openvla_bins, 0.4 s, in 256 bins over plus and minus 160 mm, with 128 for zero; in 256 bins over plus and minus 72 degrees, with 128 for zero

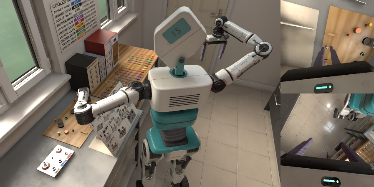R 497 -251 1453, -3 76 65, -98 10 -16, 128. L -354 193 1431, -3 77 64, -100 -2 -3, 24. Base. Camera 1156, 3 -76 -65

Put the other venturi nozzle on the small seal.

128 128 128 128 128 128 255 129 136 137 128 127 128 47 128 128 128
